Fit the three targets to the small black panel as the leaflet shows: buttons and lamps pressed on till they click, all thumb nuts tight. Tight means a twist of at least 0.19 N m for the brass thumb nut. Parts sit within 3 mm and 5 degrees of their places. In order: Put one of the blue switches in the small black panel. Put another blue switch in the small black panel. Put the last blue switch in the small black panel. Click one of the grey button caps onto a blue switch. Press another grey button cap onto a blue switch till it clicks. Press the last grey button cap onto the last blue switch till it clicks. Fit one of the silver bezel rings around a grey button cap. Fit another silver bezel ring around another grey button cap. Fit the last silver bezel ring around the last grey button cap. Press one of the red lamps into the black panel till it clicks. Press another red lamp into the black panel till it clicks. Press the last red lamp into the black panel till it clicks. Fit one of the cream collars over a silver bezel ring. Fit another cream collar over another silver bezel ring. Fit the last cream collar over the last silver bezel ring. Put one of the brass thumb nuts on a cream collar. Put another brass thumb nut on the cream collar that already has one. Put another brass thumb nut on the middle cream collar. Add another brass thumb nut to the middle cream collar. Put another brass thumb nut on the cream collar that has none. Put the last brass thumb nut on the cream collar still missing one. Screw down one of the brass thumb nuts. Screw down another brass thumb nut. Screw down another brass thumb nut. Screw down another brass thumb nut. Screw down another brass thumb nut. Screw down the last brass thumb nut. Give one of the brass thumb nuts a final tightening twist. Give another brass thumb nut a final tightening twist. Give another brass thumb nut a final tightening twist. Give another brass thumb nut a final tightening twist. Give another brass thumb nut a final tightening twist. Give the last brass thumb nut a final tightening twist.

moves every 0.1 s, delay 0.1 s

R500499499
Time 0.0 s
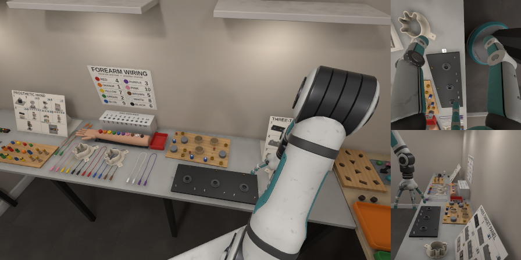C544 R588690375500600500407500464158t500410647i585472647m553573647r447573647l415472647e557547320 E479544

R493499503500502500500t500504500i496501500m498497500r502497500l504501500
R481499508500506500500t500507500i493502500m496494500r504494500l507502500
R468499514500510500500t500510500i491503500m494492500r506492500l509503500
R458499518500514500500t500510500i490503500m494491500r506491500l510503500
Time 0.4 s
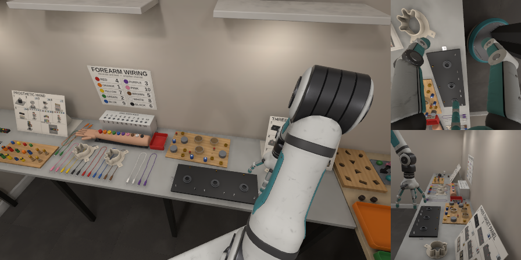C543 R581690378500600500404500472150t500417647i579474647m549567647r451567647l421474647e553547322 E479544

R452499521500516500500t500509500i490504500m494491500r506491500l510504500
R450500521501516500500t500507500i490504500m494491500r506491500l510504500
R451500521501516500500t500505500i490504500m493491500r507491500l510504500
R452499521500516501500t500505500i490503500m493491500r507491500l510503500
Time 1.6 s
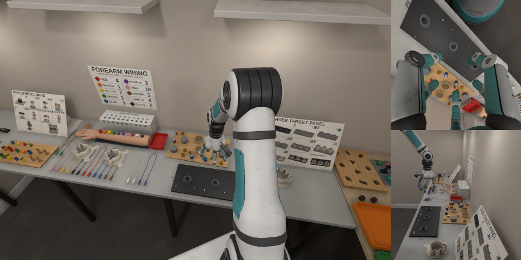C544 R518690407501600499409501542078t500446647i542486647m525535647r475535647l458486647e526555336 E479544

R452499521501516501500t500510500i488504500m493490500r507490500l512504500
R452499521500516501500t500511500i488504500m493490500r507490500l512504500
R452499521500516501500t500511499i488504499m493490499r507490499l512504499
R452499522501516501500t500512499i494502499m496495499r504495499l506502499
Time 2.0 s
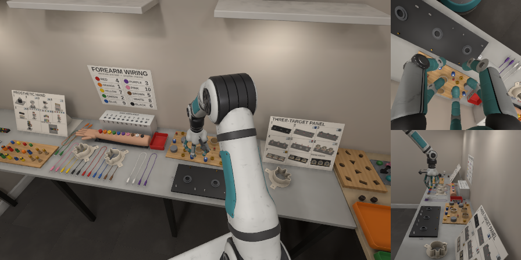C544 R494690418500600500424501565048t500460647i527492647m516523647r484522647l473491647e516562341 E479544

R452499521501516500500t500512500i495501500m497496500r503496500l506502500
R453499521500516500500t500512500l503501500
R458499519500514501500t500501500i498501499m499498499r502498499l502501499
R466499515501511501500t500508496i485505493m491487493r509487493l515505493
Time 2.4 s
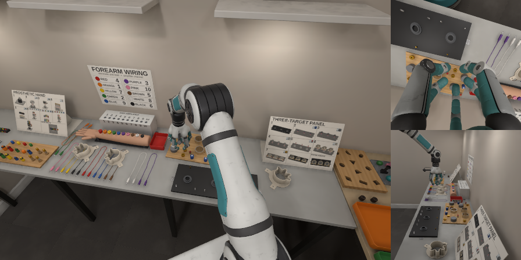C544 R475690427501600499441501581036t500470646i524492646m514520646r486520646l477493646e507572346 E479544

R479499509501507501500t500502500i499500500m500499500r500499500l501500500
R492499503m501502501r499502501l498499501
Rt500501502r496506503
Rt500503498i496501498m498497498r502497498l503501498
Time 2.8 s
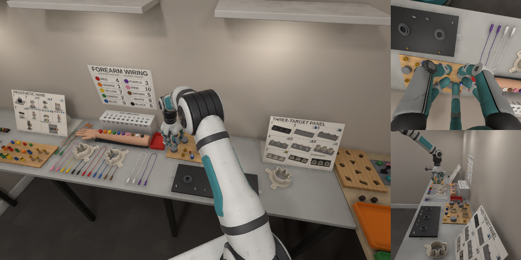C544 R470690428500600500444500583032t500474647i522493647m514519646r486519646l478493646e504575347 E479544

Rt500502500i501500500m501501501r499501501l499500501
hold
hold
R503498499
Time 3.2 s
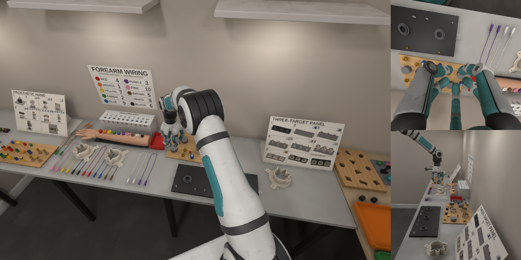C544 R470690428500600500444500583032t500476646i522493646m514519647r486519647l478493647e504575347 E479544

R503498499500501500500
hold
R501499499500500500500
hold
B501501499
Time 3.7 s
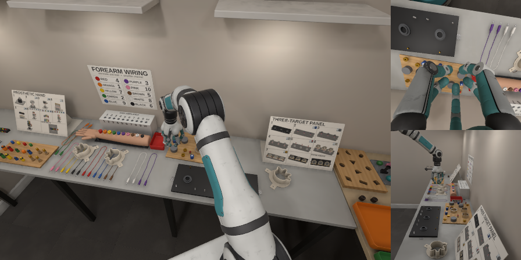C544 R471690428500600500445500583032t500476646i523493646m514519647r486519647l477493647e504575347 E479544

B505505496
R501499500 B512512490
B520521482
B528529475
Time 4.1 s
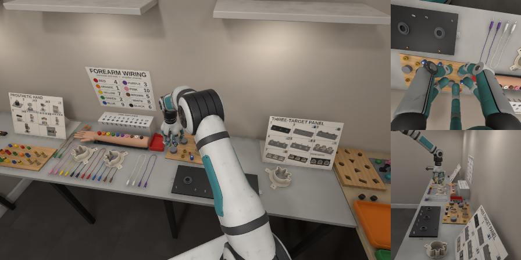C543 R470689429500600500444500583032t500476646i523493646m514519647r486519647l477493647e503575348 E479544

B535535470
B541539465
B544543462
B547545460
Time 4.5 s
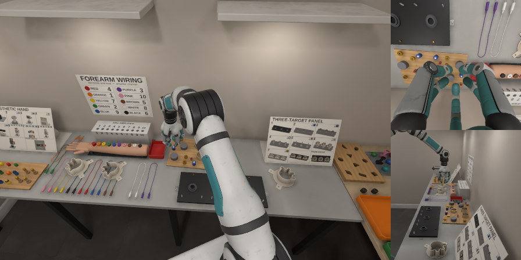C544 R470690429500600500445500583032t500476646i523493646m514519647r486519647l477493647e504575347 E479544

B548546459
B547545459
B544543461
B540540465
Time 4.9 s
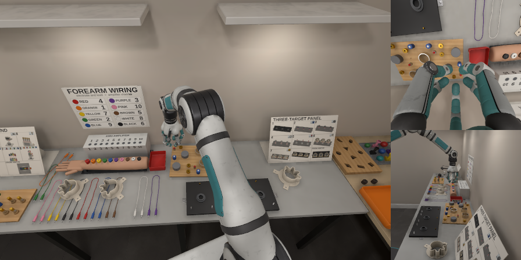C544 R471690428500600500445500583032t500476646i523493646m514519647r486519647l477493647e505575347 E479544

B535535469
B528528475
B521520482
B513513489
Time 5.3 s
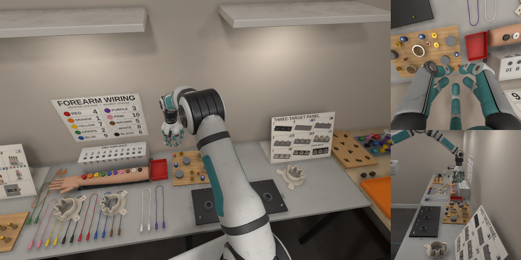C544 R472690428500600500445500583032t500476646i523493646m514519647r486519647l477493647e506574346 E479544

hold
hold
hold
hold
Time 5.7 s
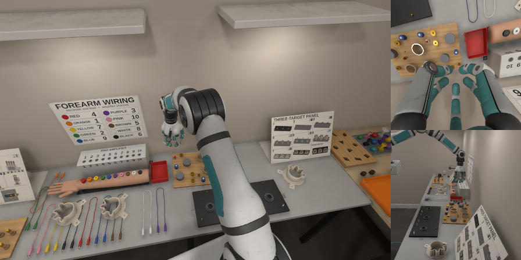C544 R471689428500600500445500583032t500476646i523493646m514519647r486519647l477493647e504574347 E479544

hold
hold
hold
hold
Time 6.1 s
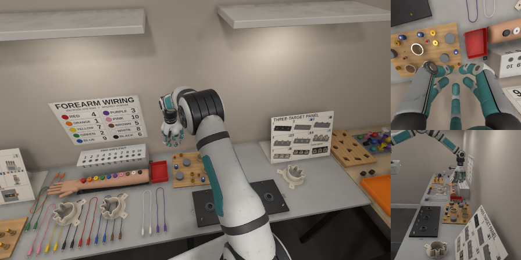C544 R471690428500600500445500583032t500476646i523493646m514519647r486519647l477493647e504575347 E479544

E497502
E480512
E457527
E439539
E442537
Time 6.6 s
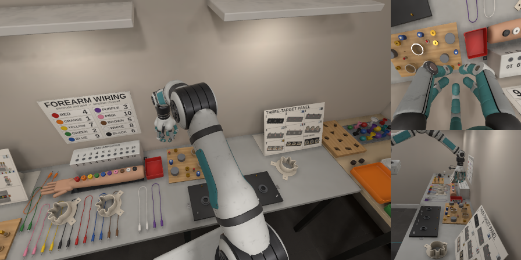C547 R451689425500600500436500577032t500476646i523493646m514519647r486519647l477493647e493574348 E473547

hold
hold
hold
hold
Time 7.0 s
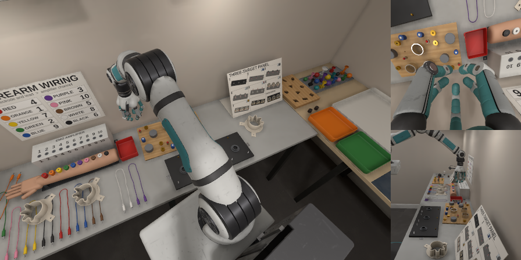C553 R420687416500600500424500565032t500476646i523493646m514519647r486519647l477493647e474572346 E463553

hold
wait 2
R501491500
R502483500
R502482502
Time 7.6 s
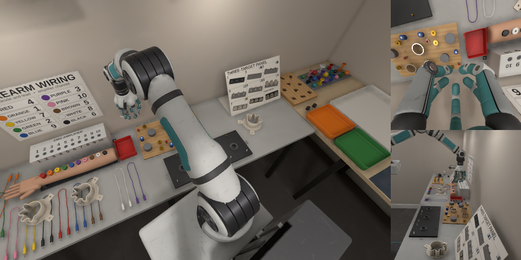C553 R419683416500600500424500565032t500476646i523493646m514519647r486519647l477493647e475570345 E463554

R503487503
R503492503
hold
hold
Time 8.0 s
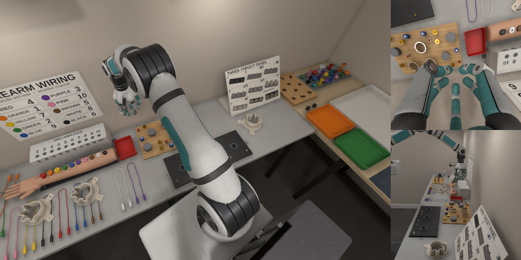C553 R420680417500600500424500565032t500476646i523493646m514519647r486519647l477493647e475569345 E463554

hold
R501501500
R501505500e499507501
R501510500e500513501
R502515499e500519500
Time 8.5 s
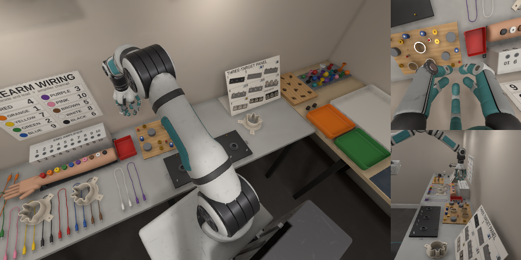C553 R420681417500600500424500565032t500476646i523493646m514519647r486519647l477493647e475570345 E463554

R502520499e500523501
R501525500e499526502
R501526500e498526502
R501524500e499524502
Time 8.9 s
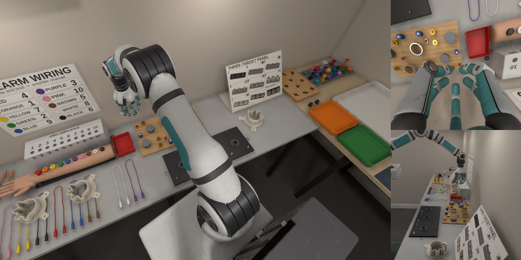C553 R420682417500600500424500565032t500476646i523493646m514519647r486519647l477493647e475569345 E463554

R502519499e500522501
R502518499e500522500
R502521499e500524501
R501522500e499525501
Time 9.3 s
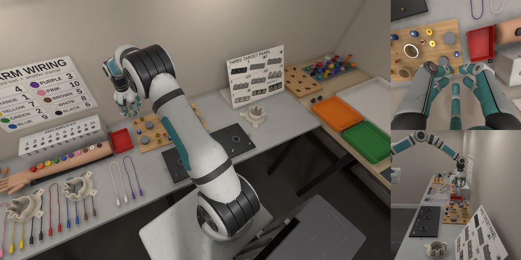C553 R420682417500600500424500565032t500476646i523493646m514519647r486519647l477493647e475569345 E463554

R501521500e499524501
R501520500e500523501
R501521499e499523501
R501520500e500523501
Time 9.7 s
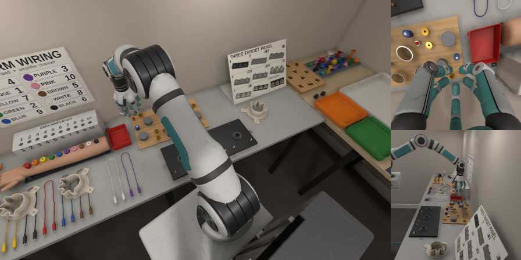C553 R420682417500600500424500565032t500476646i523493646m514519647r486519647l477493647e475569345 E463554

R502521500e500523501
R502520500e500522501
R501519499e500522501
R501518499e500522500
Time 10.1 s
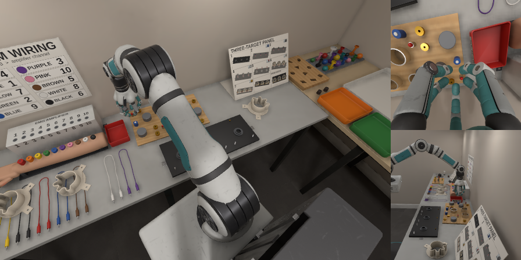C553 R420682417500600500424500565032t500476646i523493646m514519647r486519647l477493647e475570346 E463554

R501515500e501521499
R501509500e501515500
R501503500
hold
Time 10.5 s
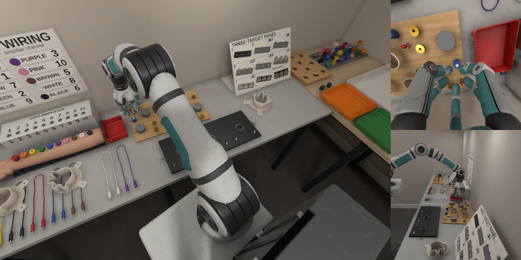C553 R420680417500600500424500565032t500476646i523493646m514519647r486519647l477493647e475569345 E463554

hold
hold
hold
R500506500
R498513500
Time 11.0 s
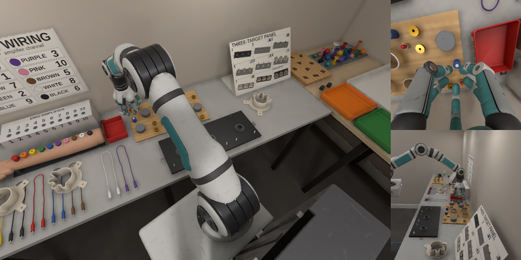C553 R420680417500600500424500565032t500476646i523493646m514519647r486519647l477493647e475570345 E463554

R498522500
R500526500
R502525499
R502520499
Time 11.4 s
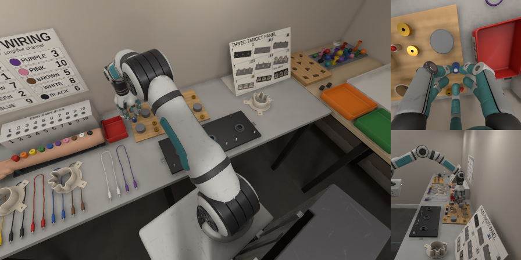C553 R419690417500600500424500565032t500476646i523493646m514519647r486519647l477493647e473576348 E463554

R501514499
R501508500
R501503500
hold
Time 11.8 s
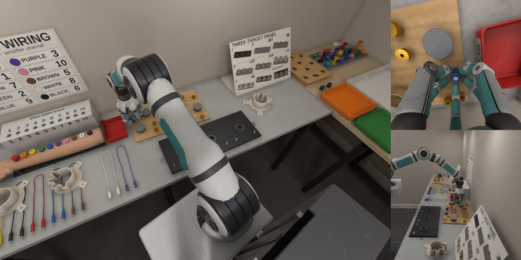C553 R419696417500600500424500565032t500476646i523493646m514519647r486519647l477493647e472578349 E463554

hold
Rt500503500i497501500m497497500r503497500l504501500
Rt500507500i494502500m495494500r505494500l507502500
Rt500510500i491503500m495494500r504495500l507502500
Rt500505500i496501500m496495499r504495499
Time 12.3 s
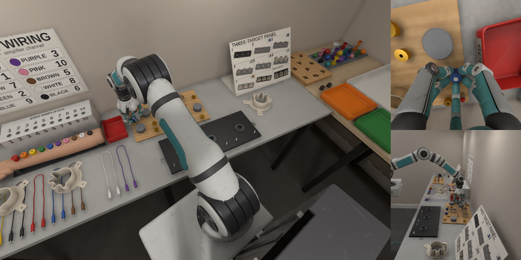C553 R419696417500600500424500565022t500481647i519494647m511516647r489515647l482494647e472578349 E463554

Rt500501500i499500500m499498499r501498499l504501499
Rt500505497i493502496m495492495r505492495l508503495
Rt500510494i486504492m491487491r509487491l514505491
Rt500512493i484505490m490486490r510486490l516505490
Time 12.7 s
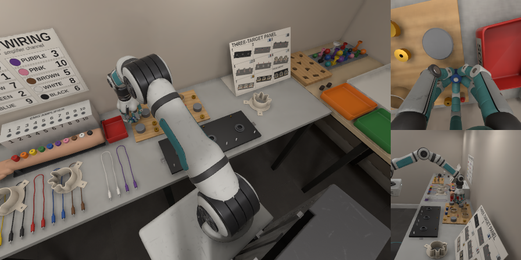C553 R419696417500600500424500565019t500482647i517494647m511514647r490514646l484495646e472578349 E463554

Rt500509495i488504493m491489493r507489494l512504494
Rr507489494l512503494
hold
hold
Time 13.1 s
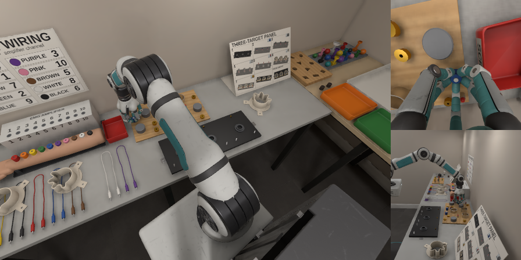C553 R419696417500600500424500565019t500483646i517494646m510514647r490514647l484495646e472578349 E463554

R501486500
R503472499
R511463492500499501500
R522464484499497500500
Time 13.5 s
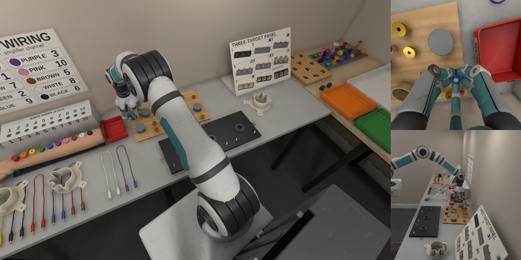C553 R421687415500600500424500565019t500482646i517494646m510514647r490514647l484495646e475571346 E463554

R533474476499496500500t500509495i488505493m492488492r508489492l513504492
R541488470500496500500t500511494i486505492m490487491r509487491l515505491
R545496467500496500500t500509495i488505493m492488492r508489493l513504493
R546498467499496500500t500511494i486505492m490487491r509488492l514504492
